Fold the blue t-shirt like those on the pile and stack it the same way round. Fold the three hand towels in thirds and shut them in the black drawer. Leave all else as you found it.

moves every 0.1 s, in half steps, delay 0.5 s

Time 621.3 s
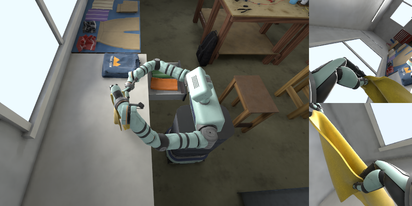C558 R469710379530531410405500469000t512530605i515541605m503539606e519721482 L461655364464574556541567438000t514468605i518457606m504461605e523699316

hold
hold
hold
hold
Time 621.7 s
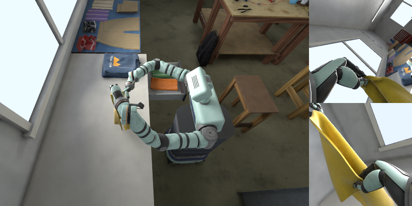C558 R469710379530531410405500469000t513531605i517540605m503539606e519721482 L461655364464574556541567438000t514468605i518457606m504461605e523699316

hold
hold
hold
hold
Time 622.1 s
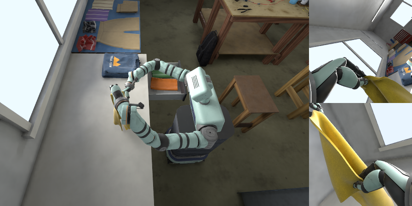C558 R469710379530531410405500469000t513531605i517540605m503539606e519721482 L461655364464574556541567438000t514468605i518457606m504461605e523699316

R508488507506502502500 L511492493500494498500
R513480515512506505500 L517488487498488496500
R517474519515506507500 L521484486498486496500
R516472521517506509500 L523484488498486496500
R516472521517506509500 L523486486496486496500
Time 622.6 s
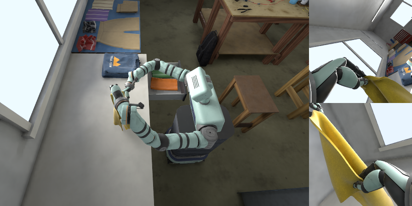C558 R469710379530531410405500469000t513531605i517540605m503539606e519721482 L461655364464574556541567438000t514468605i518457606m504461605e523699316

R517472519517506507500 L521488484496484496500
R517470519519506508500 L521488486498484496500
R518470521519508510500 L523488486498482494500
R518470521519508510500 L525490488496482494500i496526485
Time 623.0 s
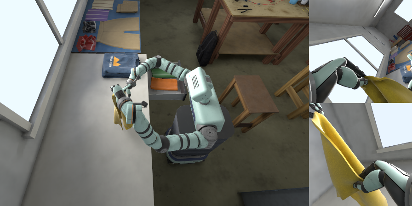C558 R471706382525540412404498472000t513531605i517540605m503539606e521716485 L464653362461576552548565441000t514468605i518457606m504461605e524699314

R519466519521506510500 L527492488496482494500
R519464520521506510500 L527494486496482494500
R519464520521508510500 L525496484496482494500
R518462521521508512500 L525496484496482494500
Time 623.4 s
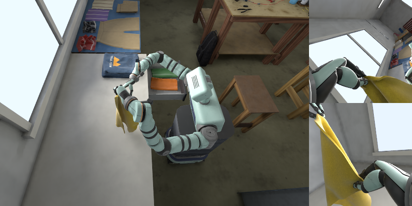C558 R473701387517553417403496477000t513531605i517540605m503539606e524707488 L468651358458578546557562446000t514468605i518457606m504461605e525698310

R518460521521508512500 L525496486496480494500
R519462519521508510500 L525494488496480494500
R519462518523508510500 L527496488496480494500
R519462516523508512500 L527498488496480494500
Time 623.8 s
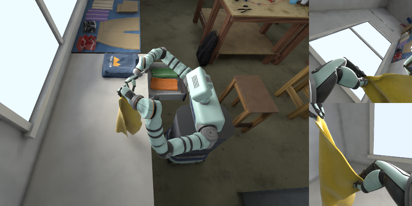C558 R477695392509566425402492481000t513531605i517540605m503539606e527699490 L473651355456581538567558453000t514468605i518457606m504461605e527695306

R519462516521508512500 L525500490496480494500
R517464513521508510500 L525502492496480494500
R517462513523508510500 L527504494496480494500
R519462512521508512500 L527508494498482494500
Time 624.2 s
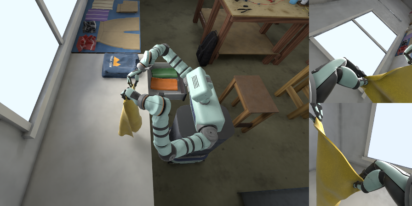C558 R480687398497579439402486486000t513531605i517540605m503539606e531689489 L479650352455585528577553464000t514468605i519457606m504461605e531691301

R519464512521508512500 L527510494498482494500
R517468509521508510500 L526508498496482494500
R517468509521508510500 L524508500496482494500
R515468507519508510500 L524508500496482494500
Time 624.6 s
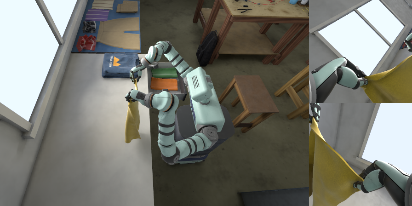C558 R483680401488586451403480489000t513531604i517540605m503539606e533683487 L483651350455587520583549474000t514468605i519457606m504461605e533688299

R516470505519508510500 L524510500496482494500
R518470503519506510500 L522510502498484494500
R518470505519506510500 L520512502498484494500
R516472505517506509500 L520512502496484494500
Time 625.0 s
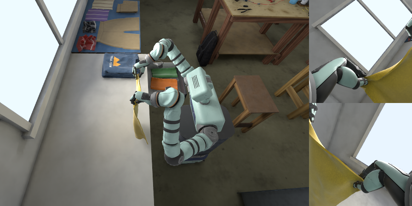C558 R486673404478592469404474491000t513532604i517540605m503539606e536675483 L489655349457589511589545487000t513468605i519458606m504461605e538683295

R516474503515506507500 L520510502496486496500e508488501
R514478501515506507500 L520510504498486496500e506490502
R514480501513506507500 L516510501498488496500
R510486501508504505500 L510506501498492498500
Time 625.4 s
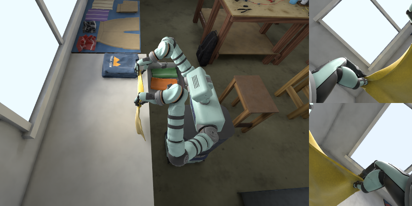C558 R489667406471594482405469492000t513532604i517540605m503539606e538670480 L492657349459591505591541497000t513468605i519458606m503461605e541680294

hold
hold
hold
hold
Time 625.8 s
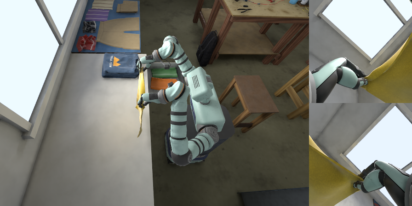C558 R491663407465593494407464492000t513532604i517540605m503539606e540665476 L496661349462593498592538506000t513468605i519458606m503461605e544676294

L504496500
L504496502
hold
hold
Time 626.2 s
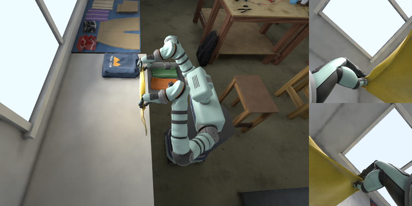C558 R492662407463593497407463492000t513532604i517540605m503539606e541664475 L497661349463593497592537508000t513468605i519458606m503461605e545675294

hold
hold
hold
hold
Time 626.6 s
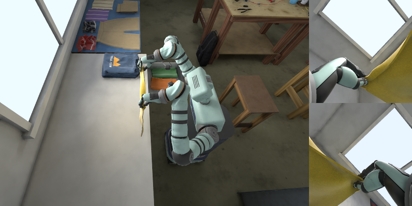C558 R492662407463593497407463492000t513532604i517540605m503539606e541664475 L497661349463593497592537508000t513468605i519458606m503461605e545675294

hold
hold
hold
hold
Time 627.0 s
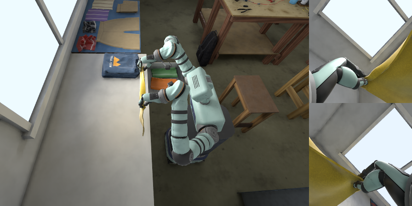C558 R492662407463593497407463492000t513532604i517540605m503539606e541664475 L497661349463593497592537508000t513468605i519458606m503461605e545675294

hold
hold
hold
hold
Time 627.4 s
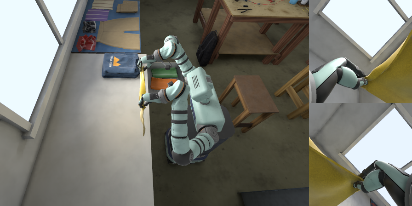C558 R492662407463593497407463492000t513532604i517540605m503539606e541664475 L497661349463593497592537508000t513468605i519458606m503461605e545675294

hold
hold
hold
hold
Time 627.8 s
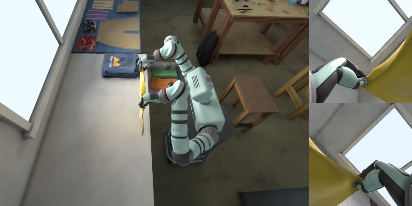C558 R492662407463593497407463492000t513532604i517540605m503539606e541664475 L497661349463593497592537508000t513468605i519458606m503461605e545675294

hold
hold
hold
hold
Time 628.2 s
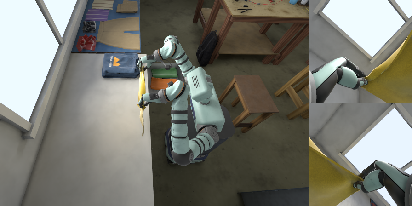C558 R492662407463593497407463492000t513532604i517540605m503539606e541664475 L497661349463593497592537508000t513468605i519458606m503461605e545675294

hold
hold
hold
hold
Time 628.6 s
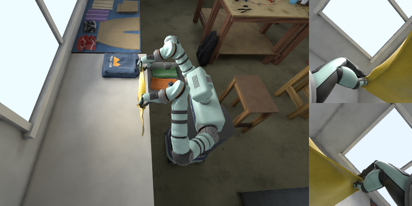C558 R492662407463593497407463492000t513532604i517540605m503539606e541664475 L497661349463593497592537508000t513468605i519458606m503461605e545675294

hold
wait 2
R518498503 L520498500500500498500
R536498507 L538498499
R545498510500500498500 L546496500500500498500
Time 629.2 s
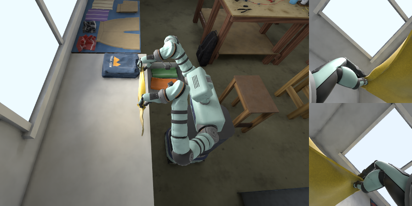C558 R492662407463593497407463492000t513532604i517540605m503539606e541664475 L497661349463593497592537508000t513468605i519458606m503461605e545675294

R546500508 L544496501
R542502507502500496500 L542500501500500496500
R540504505 L540502501
R540504505500500496500 L540502501502500496500
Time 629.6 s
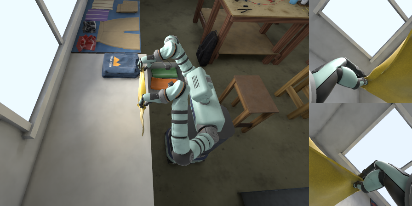C558 R494662408463593497407463492000t513532604i517540605m503539606e543663477 L499662349464593497593536508000t513468605i519458606m503461605e547673293

R542504507500500496500 L542502501502500494500
R546508508500500494500e509498509 L548506504501500492500
R548514506501500490500e504502506 L550512504501500490500
R544522505501500488500e506502506 L546518504501500488500
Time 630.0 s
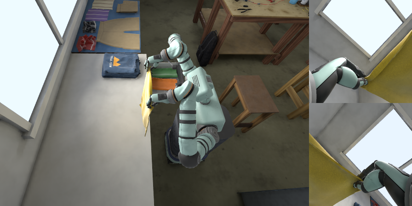C558 R502662409464593497407464492000t513532604i517540605m503539606e546662479 L507662349465593497593536508000t513468605i519458606m503461605e551670291

R536528503501500488500 L536526501501500488500
R524532502501500488500 L522532500501500490500
R510534501501500490500 L512536501501500492500
R502540502500500494500 L504542500498500494500e487518489
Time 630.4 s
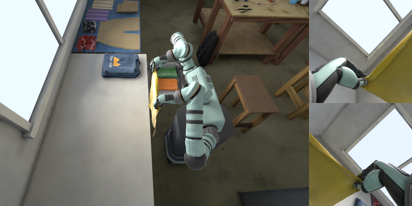C558 R512665410468595497406468492000t513532604i517540605m503539606e550661482 L518664350469595498595531509000t513468605i519458606m503461605e559666288

R502546502500500496500 L500548500500500494500e481524488
R502552502500500496500 L500550500500500494500
R502556502500500494500 L502554498
R502556500500500494500 L502556498500500496500
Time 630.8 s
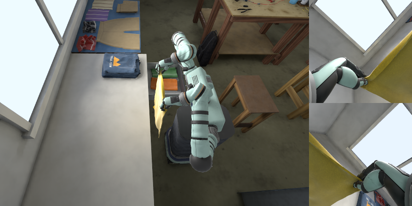C558 R519671411475597498404475491000t513532604i517540605m503539606e552661483 L524670350475597499596525509000t513468605i519458606m503461605e561666286

R502554500 L502556500500500494500
R500550502500500496500 L500552500
R498546502 L498546500500500498500
R494542502 L494542500
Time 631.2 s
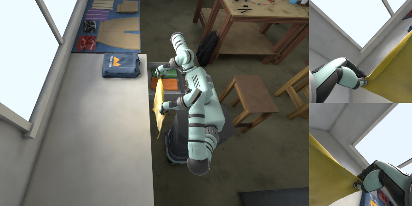C558 R519682411478598498403478491000t513532604i517540605m503539606e550664486 L524681350479598499597521509000t513468605i519458606m503461605e559670284

R486538501502500502500 L486538499500500502500e478528496
R474538498 L474536498e472534496
R464538497500500504500 L464536497500500504500e470540494
R456536497 L454536496500500504500
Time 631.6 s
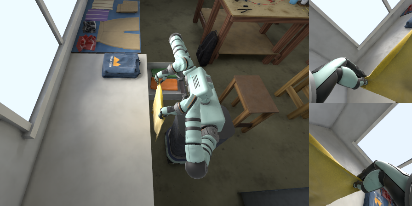C558 R519694411481598499402481491000t513532604i517540605m503539606e548667488 L524693350482598499598518509000t513468605i519458606m503461605e558675281

R450534496500500504500 L450536496500500504500
R446534496500500506500 L448534494500500504500
R446534496e464540497 L448530494500500506500
R448532496498500504500e466542497 L450530494500500506500
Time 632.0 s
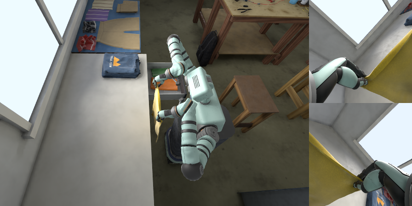C558 R515704411481598499402481491000t513532604i517540605m503539606e544670488 L521702350482598499598518509000t513468605i519458606m503461605e554680280

R450530498 L452532494
R452530498500498504500 L454532494500500504500
R452530496 L454532496
R454530494500500504500 L454532496
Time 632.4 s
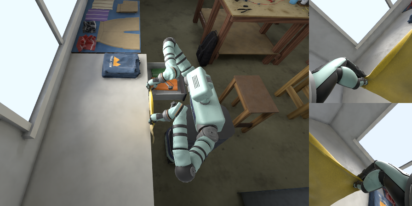C558 R504712410478598499403478492000t513532604i517540605m503539606e538676487 L510711349479598499597521509000t513468605i519458606m503461605e548689279

R452530494 L452530494
R452528496 L452530494500500504500
R452528496 L452530494
R452526496500500504500 L452530494e483550509
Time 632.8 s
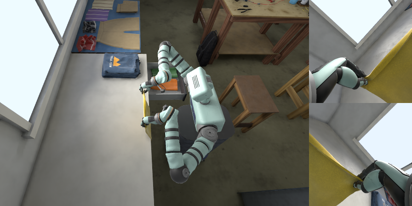C558 R493719409477597498403477491000t513532604i517540605m503539606e532684486 L499718348477597499597523509000t513468605i519458606m503461605e544698279

R452526496 L452530494
R452528498 L452528498500500504500
R452528500 L452526498
R454528500500500504500 L452526496
